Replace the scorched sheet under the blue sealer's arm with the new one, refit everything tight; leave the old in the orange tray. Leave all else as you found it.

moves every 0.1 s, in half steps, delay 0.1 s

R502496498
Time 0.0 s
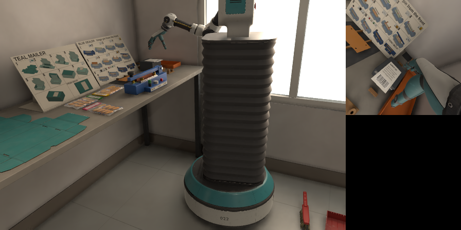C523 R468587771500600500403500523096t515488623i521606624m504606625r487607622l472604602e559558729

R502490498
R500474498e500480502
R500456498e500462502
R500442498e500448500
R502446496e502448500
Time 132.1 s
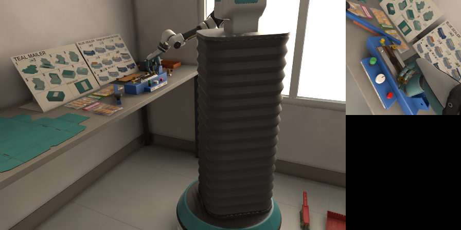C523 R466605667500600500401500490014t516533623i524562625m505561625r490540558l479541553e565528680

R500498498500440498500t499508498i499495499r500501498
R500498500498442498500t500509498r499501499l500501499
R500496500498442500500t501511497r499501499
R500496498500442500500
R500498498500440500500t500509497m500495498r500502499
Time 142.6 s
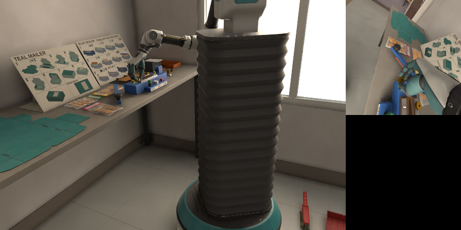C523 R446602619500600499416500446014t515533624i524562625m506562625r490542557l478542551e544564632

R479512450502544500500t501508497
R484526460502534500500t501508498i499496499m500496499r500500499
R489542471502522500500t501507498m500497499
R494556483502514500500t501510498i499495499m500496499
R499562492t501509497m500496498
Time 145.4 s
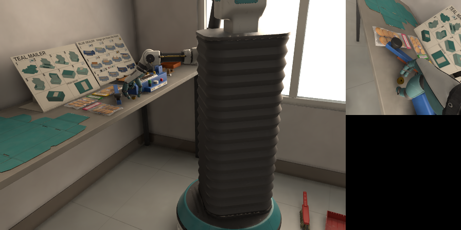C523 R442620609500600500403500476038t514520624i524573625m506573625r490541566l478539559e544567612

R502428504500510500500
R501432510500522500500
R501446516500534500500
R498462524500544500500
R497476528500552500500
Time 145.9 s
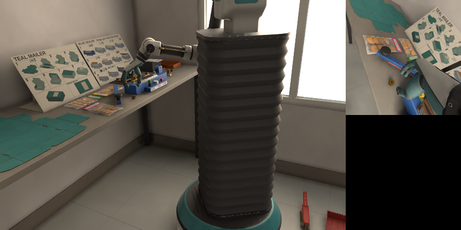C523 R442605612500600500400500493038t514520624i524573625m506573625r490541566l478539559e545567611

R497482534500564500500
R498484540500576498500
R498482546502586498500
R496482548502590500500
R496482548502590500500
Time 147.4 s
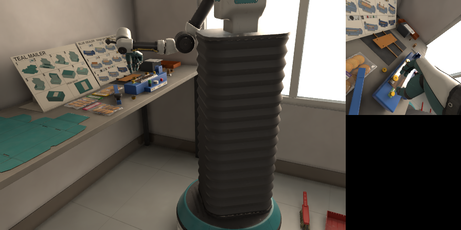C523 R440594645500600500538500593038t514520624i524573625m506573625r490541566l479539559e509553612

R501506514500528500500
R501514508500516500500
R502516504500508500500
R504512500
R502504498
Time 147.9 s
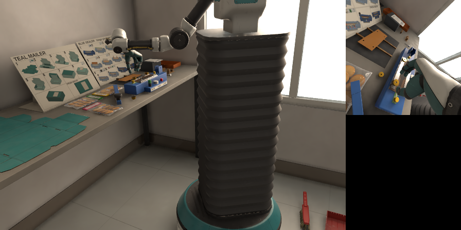C523 R439598648500600500554500584038t514520624i524573625m506573625r490541566l479539559e505551614

hold
hold
R502496498
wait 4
R502516498
R504534498
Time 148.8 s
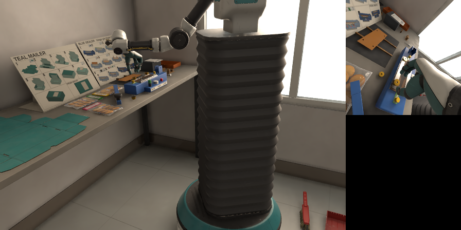C523 R439598648500600500554500584038t514520624i524573625m506573625r490541566l479539559e505551614

R504536496
R502526498
R502512498
hold
hold
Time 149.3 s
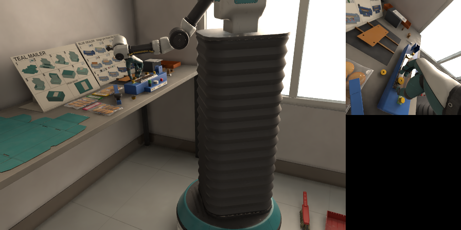C523 R440605648500600500554500584038t514520624i524573625m506573625r490541566l479539559e505551613

Rt501507500i500495500m500494500
Rt501506499i500498500m500498499
Rt502523494i499490498m499490497r500500498l500500498
Rt500504500i500496500m500495500r500499500l501500500
Rt499497501m500497501
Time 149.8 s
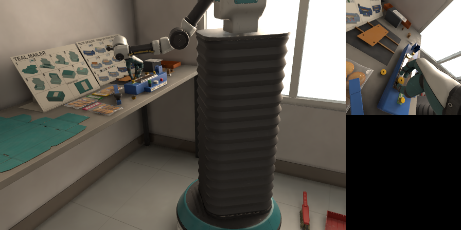C523 R439606647500600499554501584018t516531623i523565624m506565623r490540565l479539558e505551613

Rt499493502i500499502m500499502r500500501l500500501
Ri500497501m500497501
Rt501513497i499495499m500495498r500501499
Rt504535487i498485494m499485493r500500497l500500498
Rt501507499i500496499m500497499r499500500l501500500
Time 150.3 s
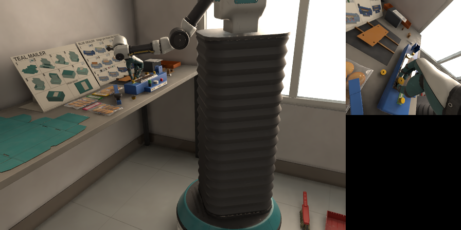C523 R440606648500600499554500584015t515531624i523561625m506561624r490540565l478539559e505551613

Rt502517494i499490497m500492497r500500498l501500498
R502496500t503523491i498486496m500489496r500500497l501500497
R502498500500492500500t503522492i498488496m500490496r500500497l501500497
R500498500500456500500t503519494i498489497r500500497l501500498
R500498500500416500500t503516495i498491497m500493497r500500497l500500498
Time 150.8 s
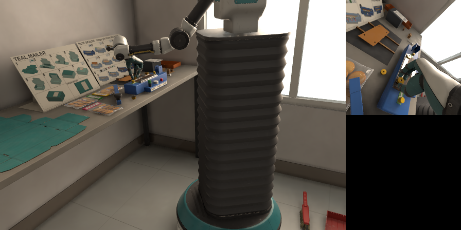C523 R440606648500600499545500590014t514531624i524560625m506560624r490540562l479539556e508552613

R500498498500392502500t503513497i499493498m500495499l500500498
R500498498500386502500t502509497i499495498m500497499r500501497l500500498
R500498498502384502500t502506499i499496499m500498500r500501497l500501498
R500498498502384502500t501505499i499497499m500499500
R500498498500384502500t500504499r499502499
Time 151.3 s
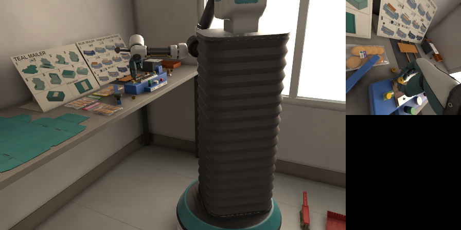C523 R440605648500600500453500588016t516530624i524561625m506559625r490541557l479540552e532563620

R500498496500386500500m499500500r499501501l500501501
R500498496500386500500t499503499i500497499
R502498496500386502500t499504499r500500502l500500502
R502498496498388502500t500505499i499496499m501499499
R502498496498392502500t500507499i499494499m501498499r500500499l501500500
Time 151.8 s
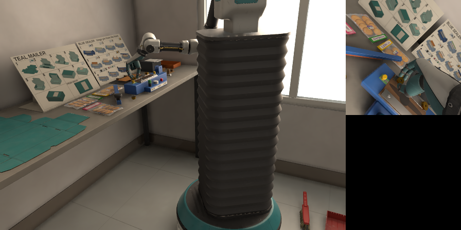C523 R439605648501600501401501511016t515530624i524562625m506560625r490542559l478541554e543560642

R502498496498398500500t500507498i499493498m500497498r500501498l500501498
R502498496498402500500m500497499
R502498496498402500500t500505498i499495498r500501498l500501498
R502498498498402500500t501505499i499495498
R504498498498400500500t501506499
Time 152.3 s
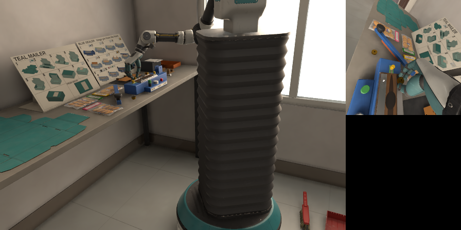C523 R439606648500600501426501432015t515530624i524561625m506560625r490543557l478542552e534550656

R504498498498396500500t501509498i499493498m500496499
R502500498500394500500t501508498i499494499m500497499
R502498498500394498500t500502499i500498499m500499499
R504498498500402498500t500499500i500499500m500499500
R504498498500448498500t499497500i500501500m500502500
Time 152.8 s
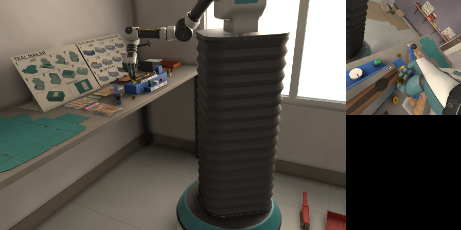C523 R439606648499600500505500400016t515531624i524563625m506561625r490543556l478542551e507542646

R504498498500520498500t500495500i500503500m500504500
R506498501500574500500t500494500i500507499m500509500r500499502l500499501
R506494501500600500500t500496500r500498504l501498505
R504492496500606502500i500504500r500499503l500499503
R501494492498604502500t500500501r500497504l501498503
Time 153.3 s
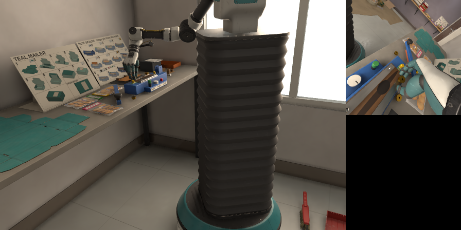C523 R440606649501600501455501411030t515525624i524569625m506569625r490541560l478540555e524548654

R499494492498600502500r500499505l501498503
R499494494500598502500
R499496494500596502500r500501503l500500502
R499496494500598504500r500500502l500500501
R498494496500600504500l500500501
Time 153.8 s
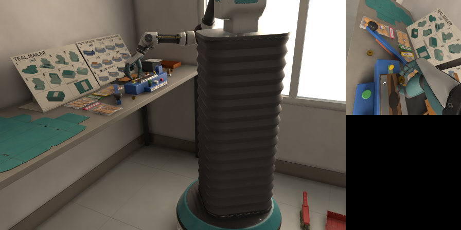C523 R440606648501600500404501473030t515525625i524570625m506569625r490540565l479539558e542555651

R500494496500604502500r500500501l500500501
R500496496502608502500
R497496494502612502500l500501501
R497496494502614500500
R496494496502616500500
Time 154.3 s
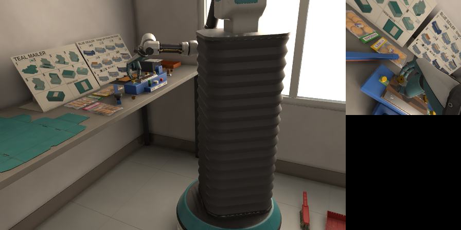C523 R440606648501600499421501561030t515525625i524570625m506569625r490540566l478539559e539564629

R498494496502616500500
R498494496502614502500
R498494498502614500500
R498494498502616500500t500504500i500495500m500496501
R498494498502616500500
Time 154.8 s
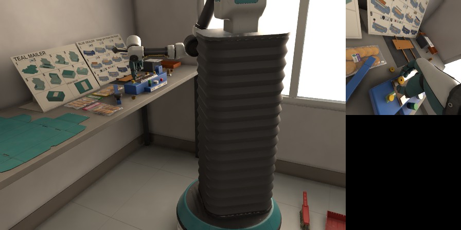C523 R440606648500600499506501600028t515525625i524569625m506569625r490540566l478539560e519559614

R500494498502596500500t500506500i500495500m500496500
R500492498502520500500t500502500i500499500m500499500
R502494498500442500500t501513497i499494499m500494498r500500499l501500499
R506496499500398500500t502524491i498489496m499489495r500500497l501500497
R504496498500386500500t503529488i498486495m499486494
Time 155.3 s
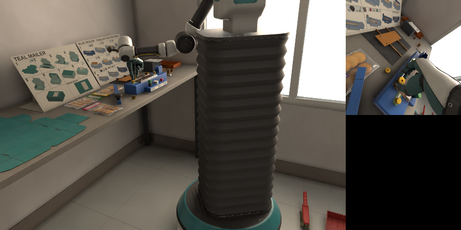C523 R439606647500600499508501600015t517532624i523561625m506563624r490540565l479539559e518559614

R504496500502386500500t500522491i499491497m499491496r500500497
R504494502502384502500t498515495i499493498m500493498r500500497l501500497
R504494502500386502500t498516494
R502494502500386502500t498515495r500500497
R502494502500386502500t497514496i499494499m500494498r500500497l500500498
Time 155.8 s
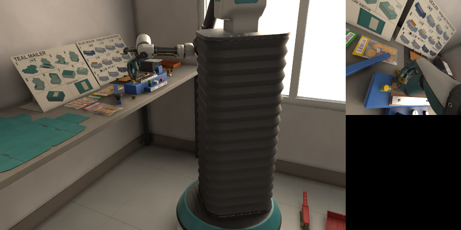C523 R439606647501600500422501562014t518533624i524561625m506562624r490540561l479539555e539564627

R502494502500384502500t497512496i499495499m500495498l500500498
R500496500500390502500t496510497i499496499m500496499r500501497l500500498
R500496500498394502500t496506498i499498499m500498499l500501498
R500496500498398500500t496505498l500501499
R500496502498400500500t497504499i500499500r499502500l500501500
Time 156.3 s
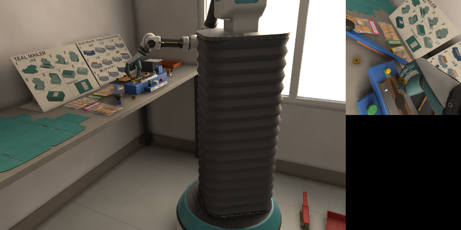C523 R440606647501600501403501474015t517532624i523562625m506563625r491541557l479540552e542556650

R498496500498404502500t497506498i500497499l500501500
R498494500498404502500t498511497i499495499m500494498
R498494500498404500500t498513496i499494498r500501499
R498496500498400500500m500493498
R498496498500396500500t499509497i499495498m500495498
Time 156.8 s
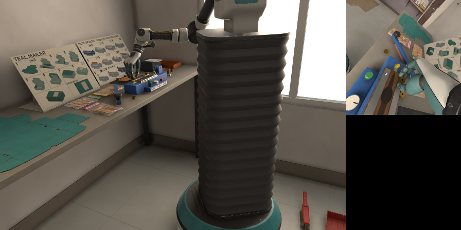C523 R440606648500600501454501411014t516533624i524562625m506563625r490543557l478541552e525548654

R498496498500398500500t499503499i500499499m500498499
R498496498498402500500t500498500i500501500m500501500r500500501
R498494496498424498500t500497500i500503500m500502500
R501494494500458498500m500502500
Ri500501500
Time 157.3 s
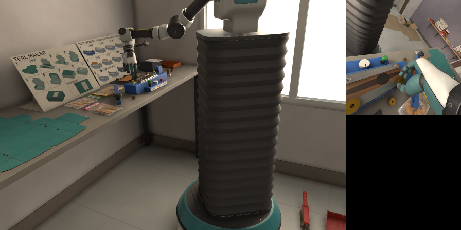C523 R439606648500600500520500402019t517530624i524564625m506565625r490542557l478541552e504540644

Rm500499500
Rt499501500m500499500
hold
hold
Rt500502500
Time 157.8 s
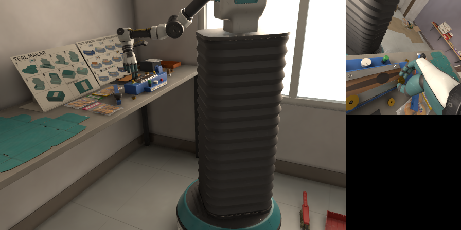C523 R439606648500600500522500402020t516529624i524565625m506565625r490543558l478541552e501539642

R502494496
hold
hold
hold
R502496498500538500500t500497499i500504500m500504500r500499502l500499502
R502496498500574500500t499496499r500498504l500499504
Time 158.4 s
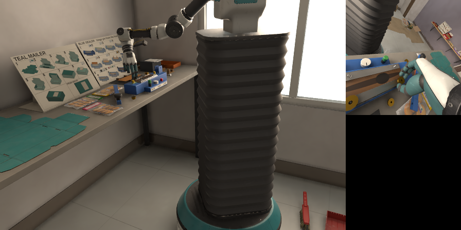C523 R439606647500600501514501401021t516529624i524565625m506565625r490542558l478541552e504541643

R506496499500596500500t499495500m500504501r500500504l500499503
R506494499500602502500i500502501r500500504l501498503
R504496496498606502500r500501503l501498503
R502496496498604502500r500500502
R500496496500602502500r500500502
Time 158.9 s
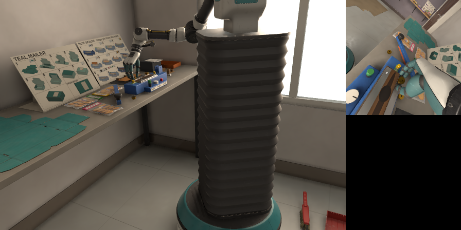C523 R440606647501600500434501425031t515524624i524570626m506569626r490542564l479538557e531550655

R500496496500598502500l500500501
R500496496500596502500r500499501
R500498498502598502500r500499501l500501501
R498496498502602502500
R500496498502606500500r500499501l500501501
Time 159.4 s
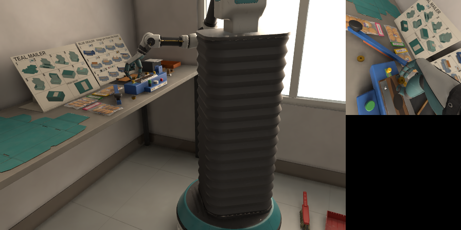C523 R440605647501600499400501499031t515524624i524570626m506569626r490541565l479539559e544559645

R500498498502612500500
R498498498502614500500
R498498498502616500500
R498496498504616498500
R500496498504616498500
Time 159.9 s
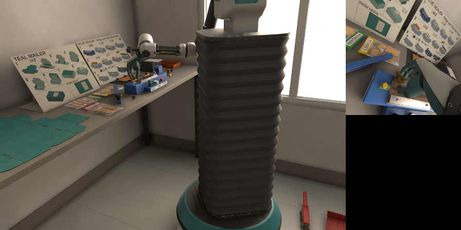C523 R440606647500600499442501581031t515524624i524570626m506569626r490540566l479539559e535564622

R500496498502616498500
R500496498502616500500t500501500i500497500m500498500
R500494498502616498500t501506499i500496499m500497499
R500494498502614498500t502522494i499488497m499489496r500501498l500500498
R500494498502562498500t500504500i500495500m500495500r500501500l501500500
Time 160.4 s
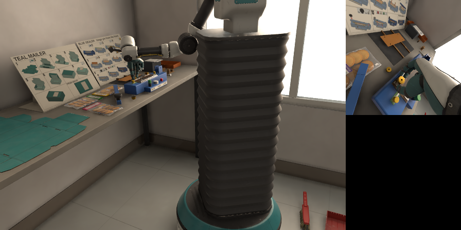C523 R439606647499600499535501594019t516530623i524565625m506565624r490540566l478539559e511555613

R502494498502478498500t499500501i500500501m500497501
R504494500500412500500t502509498i499495499m500497499r499500500
R504496498500388500500t504529487i498486494m499487493r500500497l500500498
R502496498500386500500t505538480i497480491m499483490
R502496500502386500500t503531485i498484493m500487493r500500497l501500497
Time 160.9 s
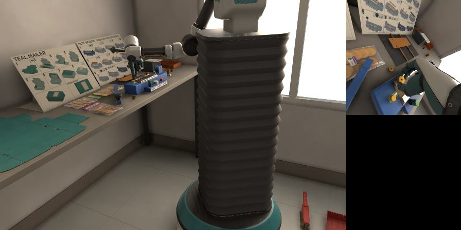C523 R440606647501600499478501598012t516535623i524562625m505561624r490541563l479539558e525562616

R500494502500386502500t502528487i497483494m500486494r500500497l501500497
R500494502500384502500t501526489i497485495m501487495
R498494500500386502500t501523491i497487496m500489496r500500497l500500498
R498494500500386502500t500519493i498490497m501492497r500500497l500500498
R498494498498388502500t500513496i498492498m500494498l500500498
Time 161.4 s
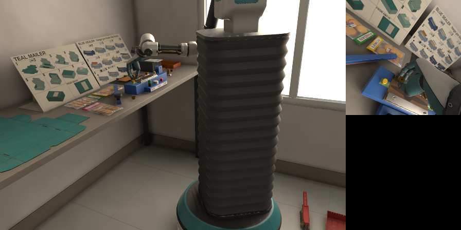C523 R440606648501600500407501536013t515534623i524562625m505561624r490540560l479539554e542563635

R498494498498392502500t500509497i499494498m501496498r500501497l500501498
R498496496498398500500t499505499i499497499m501498499
R498496496498402500500t499504499m501499499l500501499
R500496496498404500500t500506498m500498499r499501499l500501499
R500496498498404500500t502510497i499496499m500496499
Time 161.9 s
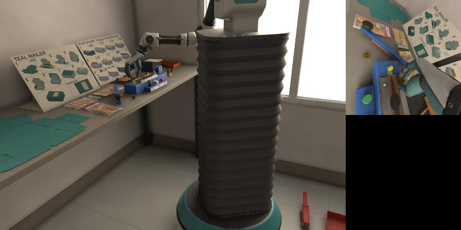C523 R440606647501600501409501458015t513532624i524562625m506562624r490541557l479541552e541555652

R500496498498402500500t502513496i499495498m500494498r499502499l500501499
R500496496498398500500t503516495i499493498m500493498
R500496496498394500500t502516495
R500496496498396500500t501507498i499497499m500497499r500499500
R500496496500400500500t500499500i500501500m500501500
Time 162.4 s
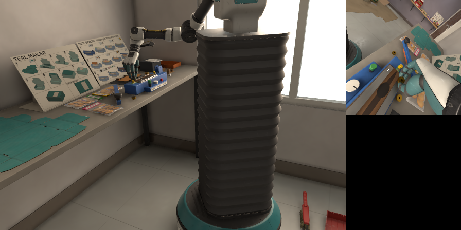C523 R439606648500600500482500402014t515532624i524561625m506561625r490543556l478542551e515545650

R503496494500424500500t499499500m500502500
R502496496500492500500t499497500i500503500m500504500
R502498498502556500500t499497500i500505500m500505500
R506498501502592500500
R506496499500604500500
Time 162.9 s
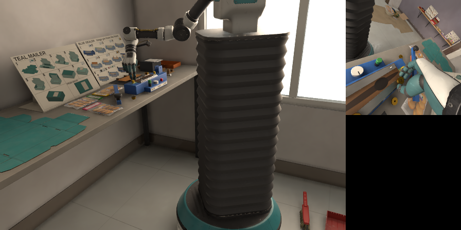C523 R439606647500600501479501402024t514527624i524567625m506566625r490542556l478542551e517546650

R504496498500606500500t500498500m500502500r500500503l500499503
R502496496500604502500t500498500i500501500r500499504
R500496496500602502500i500502500r500499508l501498506
R500496498500598502500t501498501m500501501l500499503
R498496498500598502500i500501501l500500503
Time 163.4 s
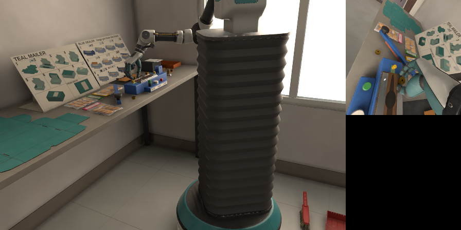C523 R440605647501600500412501453028t514525624i524569625m506568625r490541563l478540556e539553654

R498496498502600502500r500500502l500500502
R498496498502602502500r500500502
R500498498504606502500
R500498498504612500500l501500501
R500496498502616500500l501500501
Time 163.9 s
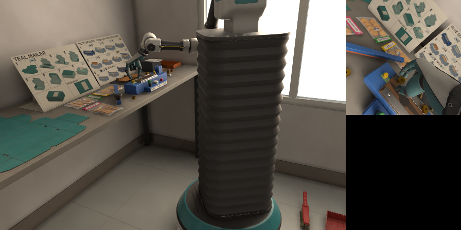C523 R440606647501600499408501539030t515524625i524569626m506569626r490541566l478540558e542563635

R498496498502616500500
R498496498504616500500
R498496498504616500500
R498494498504616500500
R500494498502616498500t500505500i500496500m500496500
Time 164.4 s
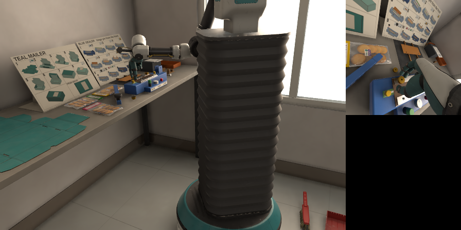C523 R440606647500600499482501598030t515524625i524569626m506569626r490541566l479540559e525561616

R500494498502614498500t500509498i499495499m500496499
R500494500502612498500t500504500i500496500m500497500
R500492500502580498500t501510497i499495498m500496498r500500499
R502492500502538498500t501514496i499493498m500493498r500500497l500500498
Rt501511497m500495498
